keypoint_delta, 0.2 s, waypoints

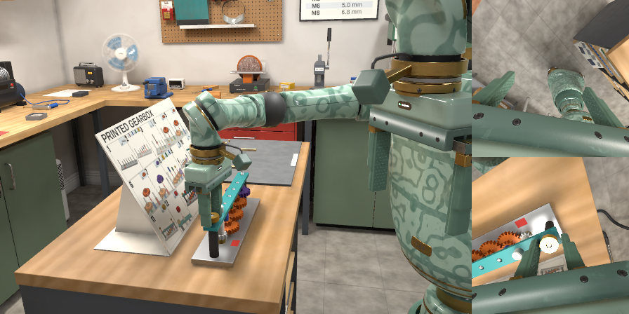R -59 383 785, 1 100 0, -42 0 -91, 35. L 190 195 430, 0 100 0, -34 0 94, 110. Base. Camera 490, -1 31 95, 100 3 0

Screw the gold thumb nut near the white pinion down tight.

R501499500473501504523500494 L500501500 B500501500
